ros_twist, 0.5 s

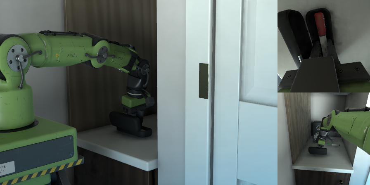R 199 -575 23, 17 -9 -98, -3 -100 9, 20. Camera -963 486 451, 72 -67 -19, -68 -73 -1

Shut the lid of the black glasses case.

twist: {linear: {x: 0.006, y: 0.039, z: 0.146}, angular: {x: -0.07, y: -0.01, z: 0.01}}
gripper: {position: 0.039}
